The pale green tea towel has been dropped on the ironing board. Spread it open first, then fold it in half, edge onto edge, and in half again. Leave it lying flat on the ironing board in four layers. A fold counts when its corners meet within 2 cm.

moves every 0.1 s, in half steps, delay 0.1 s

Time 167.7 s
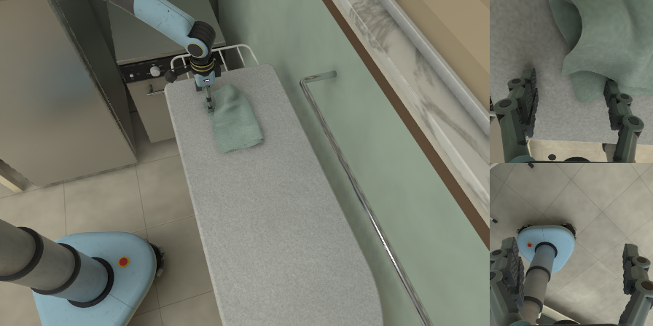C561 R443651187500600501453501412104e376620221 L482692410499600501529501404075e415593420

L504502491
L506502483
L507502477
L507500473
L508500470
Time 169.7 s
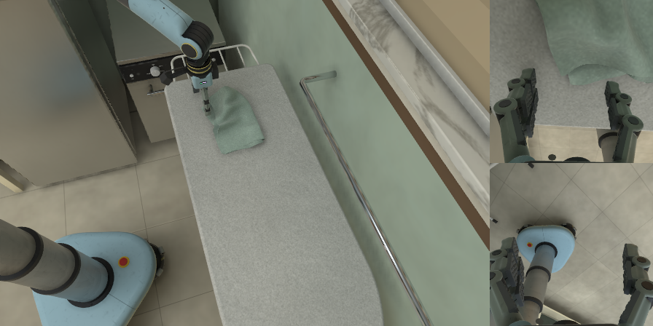C561 R443651187500600501453501412104e376620221 L479686406499600502530502405076e416584425

L503520529500500500500
L506526515
L506526506
L501520502
L499514498
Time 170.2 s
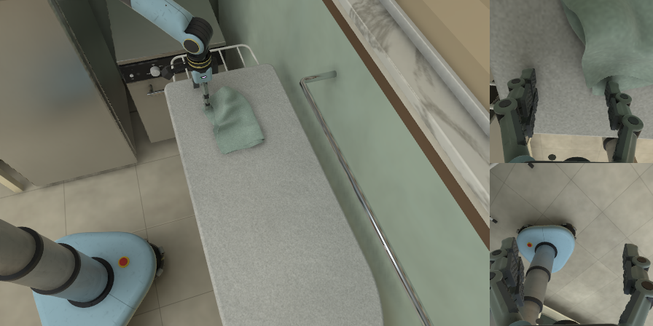C561 R443651187500600500453501412104e376620221 L480692412499600502530502405076e414591421

L499506503
L497504506
L496502516
L495502526
L494502534
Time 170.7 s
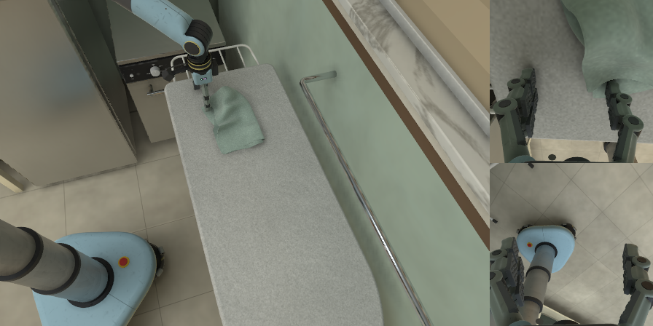C561 R443651186500600501453501412104e376620221 L480692413500600501530501404076e414590422

L494502534
L495502524
hold
hold
L497502502
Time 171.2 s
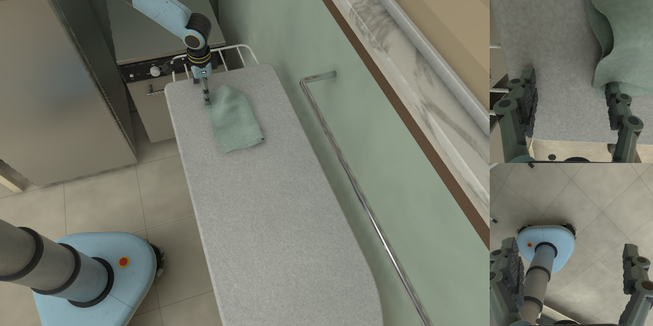C561 R443651187500600501453501412104e376620221 L479692418500600501530501404076e415589423

L498502504
L502502503
L505500504
L505488504
L502472503
L503454505
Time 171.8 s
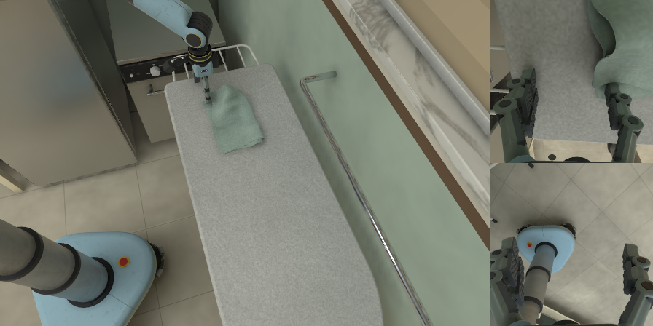C561 R444651187500600500453501412104e376620221 L480690419499600502530502405076e416586424

L505448509
L515464517
L521488525
L517520520
L506540510
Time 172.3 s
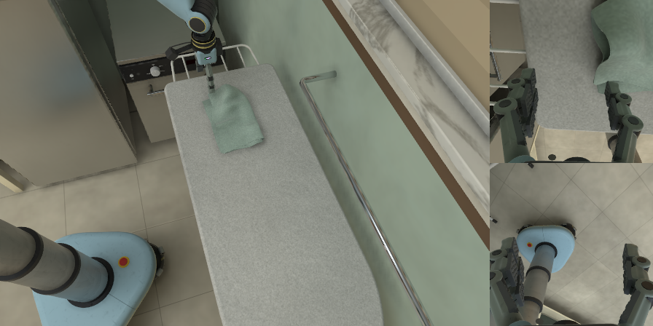C561 R443651187500600500453501412104e376620221 L483684423499600502530502405076e419581425

L499542503
L500532500
L499520498
L497514499
hold
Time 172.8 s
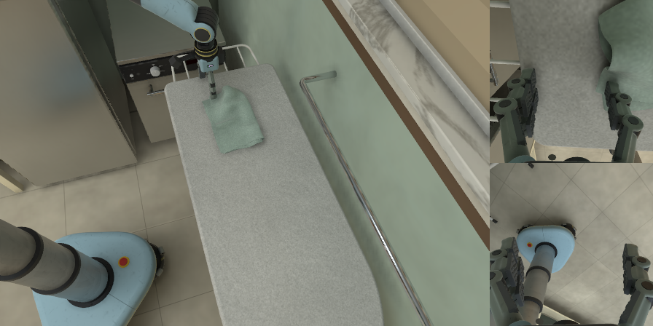C561 R443651187500600500453501412104e376620221 L484692423499600502530502405076e417591420

hold
hold
L495502496
L489502490
L485502483
L482500478
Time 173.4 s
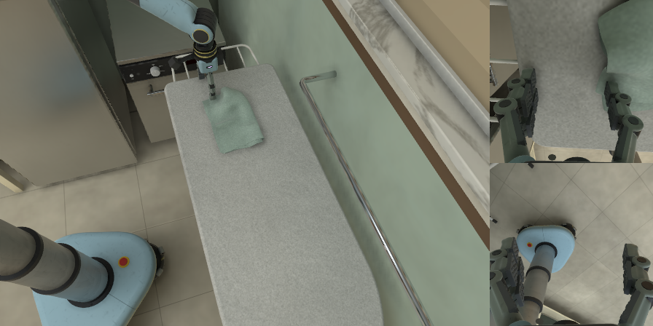C561 R443651187500600500453501412104e376620221 L483692422500600502530502405075e416590421

L482500478
L483502482
L488502488
hold
hold
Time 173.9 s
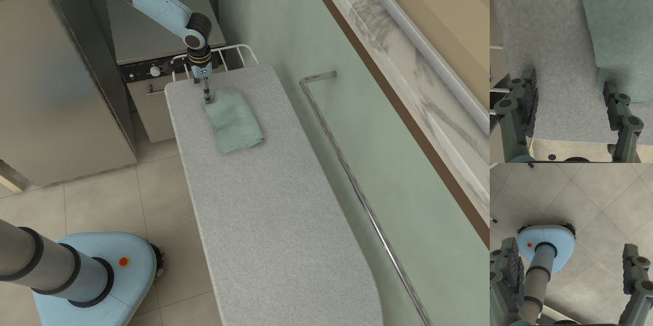C561 R443651187500600500453501412104e376620221 L479692418500600502530502405075e415588423

hold
hold
L500500496
L500500493
L499500491
L499500491
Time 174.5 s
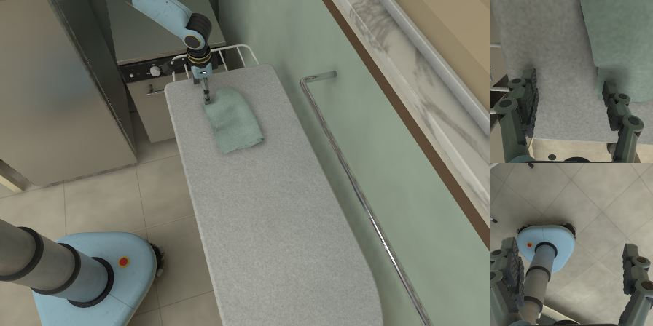C561 R443651187500600500453501412104e376620221 L479692417500600502530502405075e415589423

L499494494
L498488497
L494478497
L486474496
L472484496
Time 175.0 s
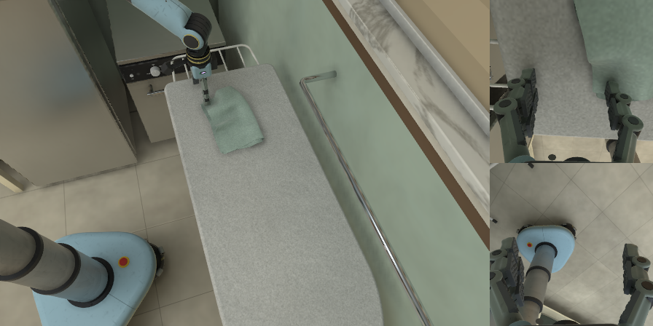C561 R443651187500600500453501412104e376620221 L478689416499600502530502405076e416583425

L466496497
L474502499
hold
hold
hold
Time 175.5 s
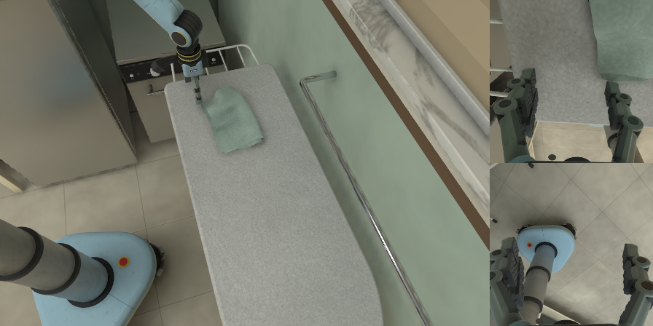C561 R443651187500600500453501412104e376620221 L473688415500600502530502405076e416577427

hold
L500512500
L500522500
L500526500
L500518500
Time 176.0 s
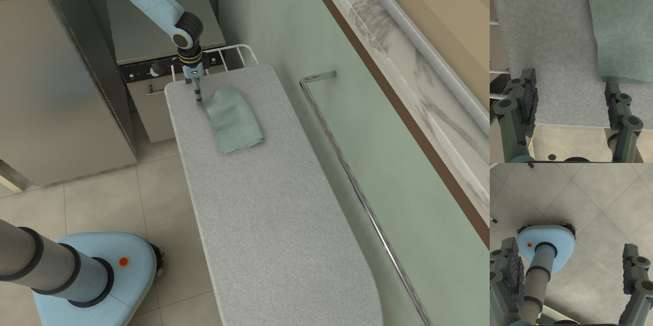C561 R443651187500600500453501412104e376620221 L473691415499600502530502405076e413584426

L501510502
L500502504
L500502512
L500502516
L498500513
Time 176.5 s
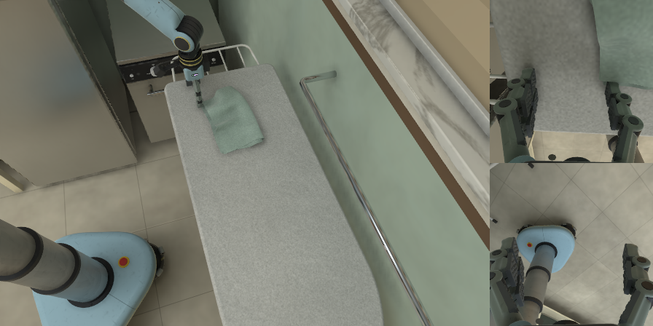C561 R443651187500600501453501412104e376620221 L474693416499600501530502405076e413585425

L498498508
L498490504
L496478498
L491462480
L487454466
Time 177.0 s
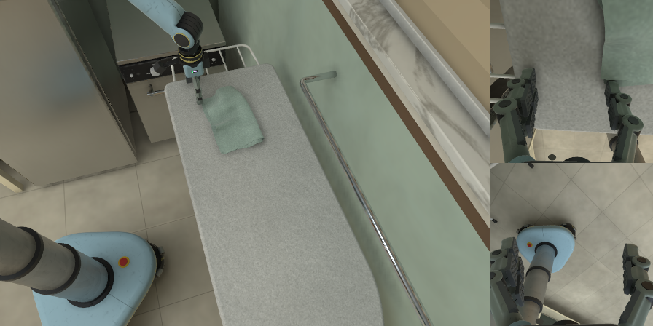C561 R443651187500600500453501412104e376620221 L473690417499600502530502405076e415577428

L487468470
hold
L499498498
hold
L502498503
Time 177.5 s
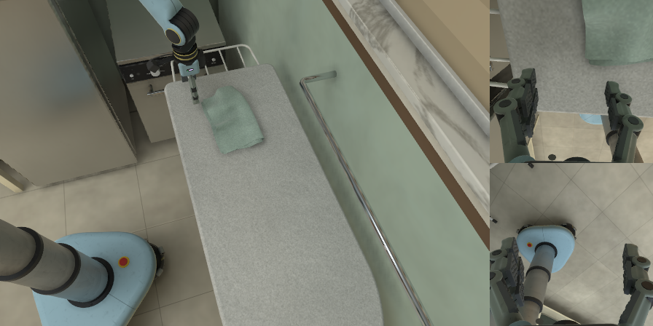C561 R443651187500600500453501412104e376620221 L471685413499600502530503405076e420569429

L520498518
L537500536
L542512540
L535522533
L519528517
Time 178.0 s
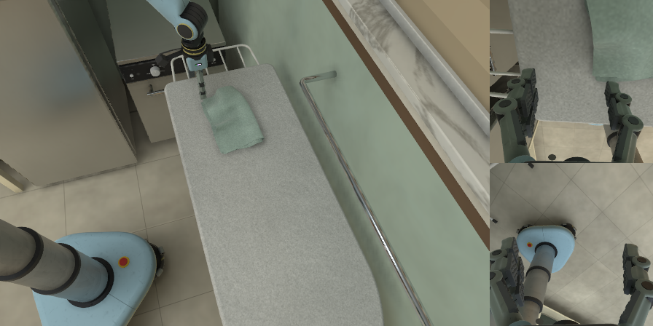C561 R443651187500600500453501412104e376620221 L478686419499600502530502405076e417580426

L506526506
L498520501
L500514500
L500506496
L497502490
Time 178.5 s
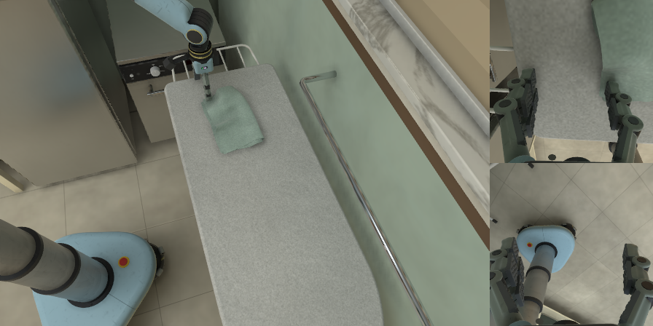C561 R443651187500600500453501412104e376620221 L480691420499600502530502405076e415588423

L493498483
L493498481
L495498487
L497500495
hold
